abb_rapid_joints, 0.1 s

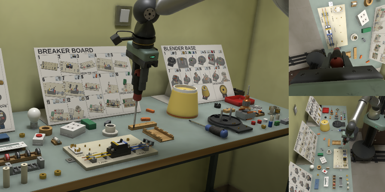R joints 4 45 16 73 -24 65 -17, 676 25 232, 3 -17 -99, 58 -80 16, 33. Torso joints 587. Camera 601 1122 500, 5 -96 -27, -99 -7 9
MoveAbsJ [3.9,45.5,16.4,72.5,-23.9,64.6,-17.3], vmax, fine, tool0;
g_MoveTo 32.9;
Set_torso [586.9];

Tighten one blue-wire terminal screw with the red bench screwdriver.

MoveAbsJ [4.8,46.8,17.5,69.9,-19.2,65.9,-13.6], vmax, fine, tool0;
g_MoveTo 0.3;
